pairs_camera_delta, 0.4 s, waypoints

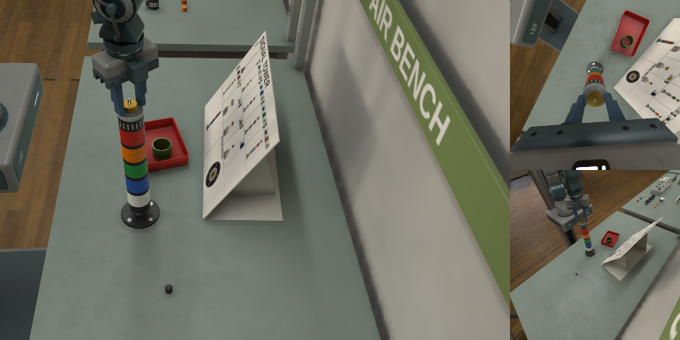R -240 -128 1019, -9 69 72, 71 -46 54, 38. Base. Camera 1000, 9 -69 -72

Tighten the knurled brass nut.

position x=+1 y=+1 z=+0 rotation rx=+0.5 ry=-4.5 rz=-4.7 grip=-35 | base forward=+0 left=+0 turn_left=+0.0
